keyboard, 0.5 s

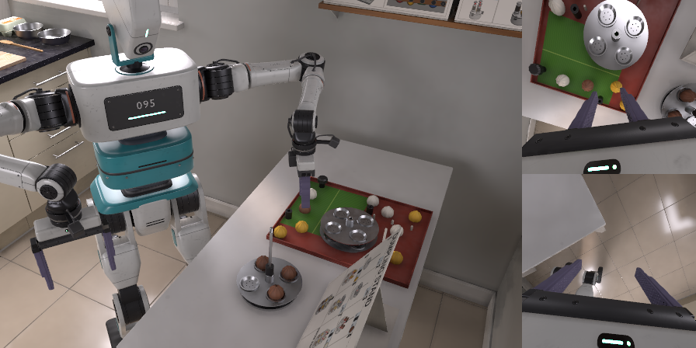R -403 820 787, 0 100 0, -89 0 -45, 128. L 146 863 1148, 7 100 -1, 2 -1 -100, 54. Base. Camera 1758, 1 56 83, 100 -2 0

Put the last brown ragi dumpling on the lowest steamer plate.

L> d11 f39 w63 e4 l3
